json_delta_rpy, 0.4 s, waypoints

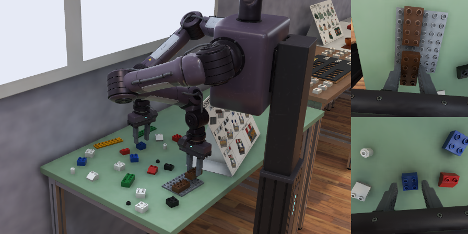R 497 -107 42, 0 0 -100, 38 93 0, 45. L 195 36 50, 0 0 -100, 97 -26 0, 31. Base. Camera -377 1435 917, 39 -83 -40, -90 -44 4

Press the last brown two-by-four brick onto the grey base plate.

{"right": {"position": {"x": 0.2, "y": 0.7, "z": 0.1}}, "left": {"position": {"x": -0.1, "y": -0.2, "z": -12.9}, "rotation": {"roll": -0.2, "pitch": 0.0, "yaw": 0.2}, "grip": 0.00}, "base": {"forward": 0.1, "left": 0.1, "turn_left": 0.0}}
